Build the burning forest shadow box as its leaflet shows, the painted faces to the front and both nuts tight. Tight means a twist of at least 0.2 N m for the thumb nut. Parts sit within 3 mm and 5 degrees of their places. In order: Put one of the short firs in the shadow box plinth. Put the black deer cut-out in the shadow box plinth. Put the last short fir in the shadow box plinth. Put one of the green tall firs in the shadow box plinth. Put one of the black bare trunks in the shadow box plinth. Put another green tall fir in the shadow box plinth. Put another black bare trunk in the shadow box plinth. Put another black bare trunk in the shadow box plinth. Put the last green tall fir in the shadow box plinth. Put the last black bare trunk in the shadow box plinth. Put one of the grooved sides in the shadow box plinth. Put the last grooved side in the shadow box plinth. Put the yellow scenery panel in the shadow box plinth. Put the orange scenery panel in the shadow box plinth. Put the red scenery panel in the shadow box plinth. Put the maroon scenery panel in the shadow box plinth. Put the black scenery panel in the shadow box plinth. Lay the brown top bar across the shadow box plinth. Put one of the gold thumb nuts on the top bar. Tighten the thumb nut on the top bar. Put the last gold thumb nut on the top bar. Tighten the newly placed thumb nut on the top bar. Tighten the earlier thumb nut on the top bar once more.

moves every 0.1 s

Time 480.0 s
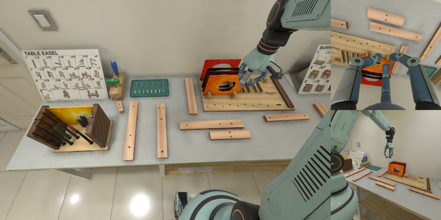C557 R583608353501600500404501527022t500481647i516509646m484509646e561514274

hold
hold
hold
hold
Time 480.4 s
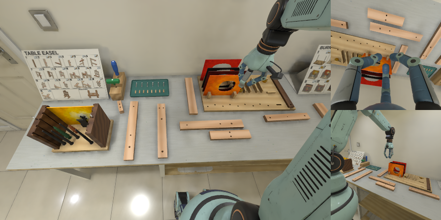C557 R583608353501600500404501527022t500481647i516509646m484509646e562514274

hold
hold
hold
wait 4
R500501502500502500500
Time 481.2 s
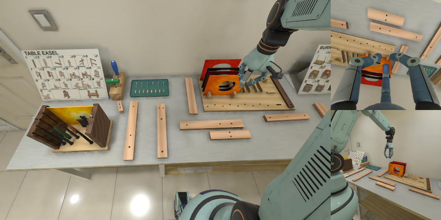C557 R583608353501600500404501528022t500481647i516509646m484509646e562514274

R500502504500504500500
R501504508500507500500
R503504511500510500500
R504505513500513500500
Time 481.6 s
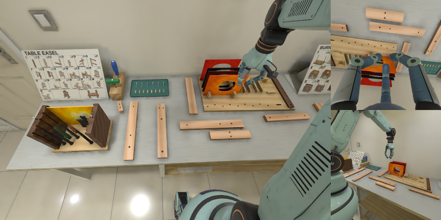C557 R583609356501600499407501537022t500481647i516509646m484509646e562516278

R504507515501516500500
R503508516501517500500
R503508517500518500500
R504508518500518500500
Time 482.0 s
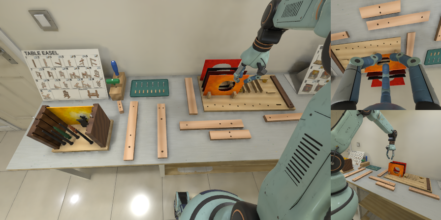C557 R585612363500600499420501559022t500481647i516509646m484509646e564520284

R504508518501518500500m499501500
R503508517501518500500
R502508517501517500500
R502508517500518500500
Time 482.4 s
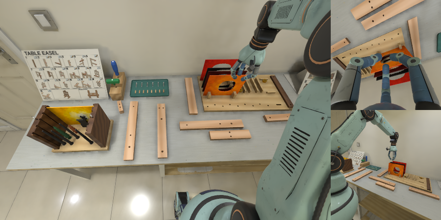C557 R586616372500600500441500581022t500481647i516509646m483510646e566525291

R503508518500518500500
R504508518501517500500
R505508518501517500500
R505508517501518500500
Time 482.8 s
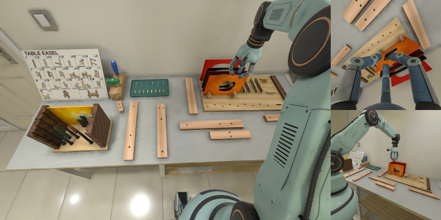C557 R588620380500600500465500594022t500481647i516509646m483510646e567532298

R504508517501518500500
R503507517500518500500
R503507518500517500500t500499500
R503510519501515499500
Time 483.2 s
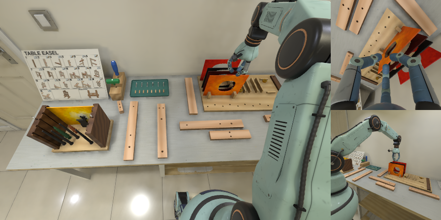C557 R590623387500600500490500600023t500481647i516509646m483510646e569539304

R503514520501513500500
R502518520501508500500
R501519518
R500516514
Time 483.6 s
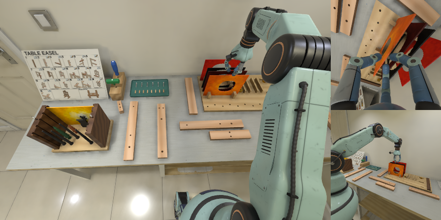C557 R591630395501600500500500600023t500480647i516509646m483510646e570550311

R501511509
R501505505
R500501501500500500500
R500500500
hold
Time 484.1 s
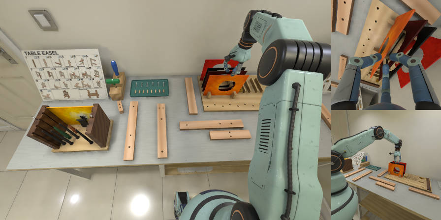C557 R591632397501600500500500600023t500480647i516509646m483510646e571554313

hold
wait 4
R499503500
R498506501501499501500
R498509501
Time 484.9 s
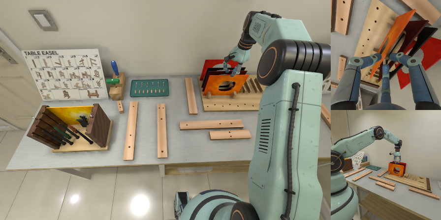C557 R590634397500600501499499600023t500480647i516509646m483510646e571554313

R499509500
R499509500
R499508499
R500508499
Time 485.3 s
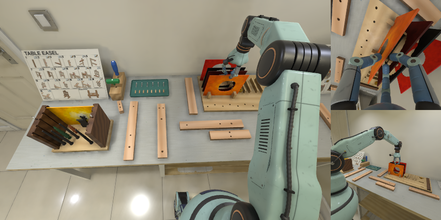C557 R590637397500600501499499600023t500480647i516509646m483510646e571555314

R500507499
R500506500
R500504500
R500503500
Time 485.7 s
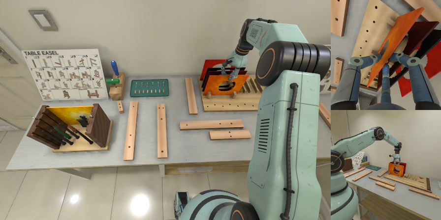C557 R590640397500600501499499600023t500480647i516509646m483510646e571555314

hold
hold
Rt500505500i496498500m504498500
hold
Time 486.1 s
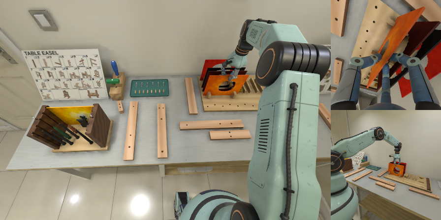C557 R590640397500600501499499600019t500482647i515509647m484509647e571555314

Rt500505500i496498500m504497500
Rt500505500i496498500m504497500
Rt500505500i496498500m504497500
Rt500505500i496498500m504498500
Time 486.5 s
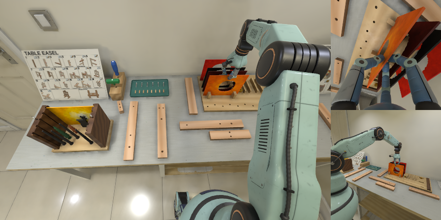C557 R590640397500600501499499600010t500488647i511507647m488507647e571555314

Rt500501500i496497500m505497500
Ri500499500m505497500
Rm505496499
Rt500503499i498498499m502498499
Rt500509496i490494495m509494494
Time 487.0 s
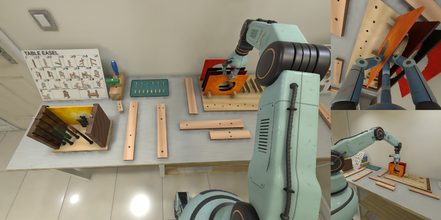C557 R590640397500600501499499600005t500488647i509506647m493505647e571555314

Rt500516492i482489489m516490488
Rt500519489i479487485m520487484
hold
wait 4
R500497500
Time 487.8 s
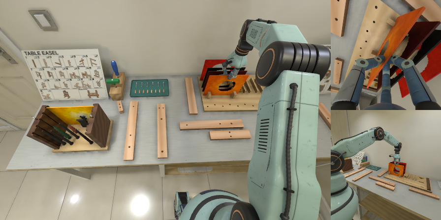C557 R590640397500600501499499600000t500490647i505504646m495504646e571555314

R500493500
R499490501
R499488501
R500484501
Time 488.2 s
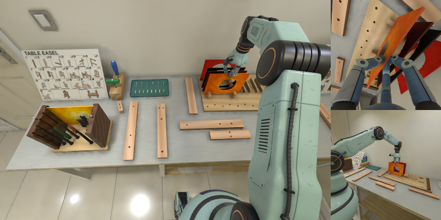C557 R590637397500600501499499600000t500490647i505504646m495504646e571554314

R501480500
R500477499
R498475499
R498473497
